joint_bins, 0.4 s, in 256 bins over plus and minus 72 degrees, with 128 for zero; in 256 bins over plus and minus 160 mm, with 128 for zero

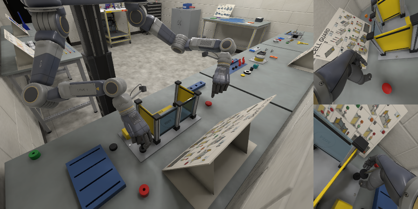R joints 37 46 -80 90 20 -70 45, 549 -114 84, -1 0 -100, 100 6 -1, 43, tips 15 18 124, 24 75 125, 6 75 125, -10 41 62, -22 39 56. L joints 50 60 -55 54 80 -82 -68, 575 333 134, 0 0 -100, -50 86 0, 17, tips 15 -25 124, 15 -69 125, 6 -44 74, -10 -40 66, -21 -39 60. Torso joints 631. Base. Camera 875 -306 568, -60 50 -63, 64 77 0

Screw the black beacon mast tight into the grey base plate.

136 144 123 112 200 152 29 114 128 128 128 128 128 128 128 128 128 128 128 129 128 128 129 128 128 128 128 128 128 128 43 128 128 128 128 128 128 128 128 128 128 128 128 128 128 128 128 128 128 128
